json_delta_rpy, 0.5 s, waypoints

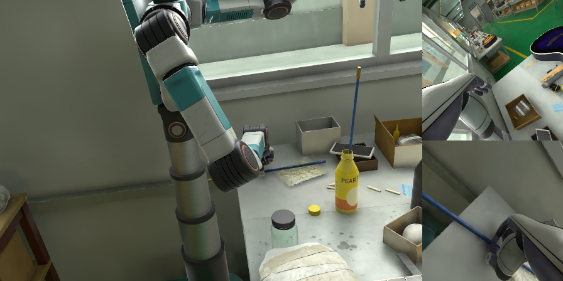R 250 48 -3, 12 -8 -99, 9 99 -7, 0, tips 17 39 103, 20 54 102, 7 32 70, -8 28 65, -17 31 57. L 634 31 534, 0 0 -100, -100 0 0, 93, tips 15 10 122, 21 -103 119, 4 -105 123, -13 -106 119, -28 -102 98. Camera 146 -1129 751, -4 89 -45, 99 -2 -14

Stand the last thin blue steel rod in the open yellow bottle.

{"right": {"position": {"x": 2.7, "y": 3.6, "z": 18.2}, "rotation": {"roll": 0.0, "pitch": 0.2, "yaw": -5.9}, "thumb": {"thumb_x": 2.5, "thumb_y": 15.8, "thumb_z": -10.2}, "index": {"index_x": 3.0, "index_y": -14.0, "index_z": -11.3}, "middle": {"middle_x": -0.1, "middle_y": 0.0, "middle_z": -0.2}, "ring": {"ring_x": -0.2, "ring_y": 0.1, "ring_z": -1.6}, "little": {"little_x": 0.3, "little_y": 0.1, "little_z": 1.1}}, "left": {"position": {"x": 0.1, "y": 0.1, "z": -0.1}}}
